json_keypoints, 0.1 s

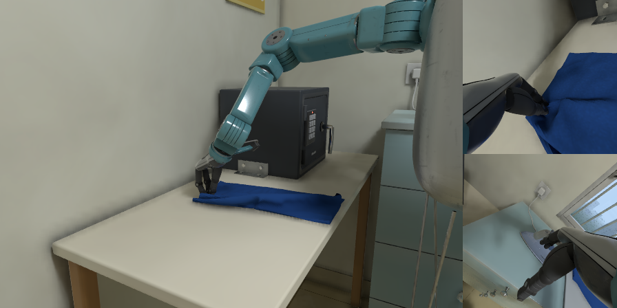R 403 76 1125, -1 0 -100, 100 0 -1, 96, tips 15 -12 123, 21 106 124, 4 106 125. L -24 686 767, 1 1 -100, -18 -98 -1, 0, tips 14 -41 126, 21 -52 126, 5 -47 125. Camera -757 176 1091, 84 50 -23, 51 -86 -1
{"right": {"points": [403.4, 76.1, 1244.7, 344.7, 76.1, 1125.1, 460.7, 76.2, 1124.4], "thumb": [15.0, -12.0, 123.1], "index": [21.2, 105.6, 124.3], "middle": [4.0, 106.3, 125.3]}, "left": {"points": [-25.3, 684.3, 887.3, -26.0, 675.7, 767.2, -22.5, 695.4, 767.5], "thumb": [13.9, -40.9, 125.8], "index": [20.9, -52.4, 126.1], "middle": [4.6, -47.3, 125.3]}}

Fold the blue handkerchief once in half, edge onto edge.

{"right": {"points": [403.4, 76.1, 1244.7, 344.6, 76.2, 1125.1, 460.6, 76.2, 1124.4]}, "left": {"points": [-23.3, 684.1, 895.3, -25.2, 674.5, 775.3, -21.5, 694.2, 775.4], "thumb": [16.6, -58.8, 119.8], "index": [20.1, -43.7, 122.4], "middle": [4.8, -43.7, 123.5]}}
